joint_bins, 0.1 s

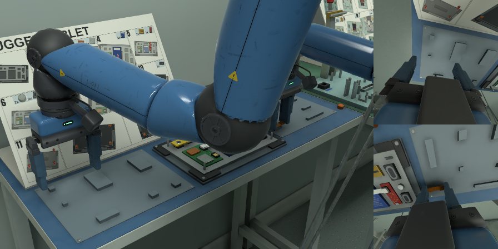R joints -6 -5 102 0 -96 7, 401 -181 26, 0 0 -100, 0 -100 0, 41. L joints 19 7 95 0 -102 -20, 457 349 67, 0 0 -100, -1 -100 0, 94. Torso joints 751. Base. Camera -173 591 487, 69 -57 -45, -64 -77 0

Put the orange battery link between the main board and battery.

122 128 133 128 123 134 85 128 128 128 128 128 128 255 128 128 128 128
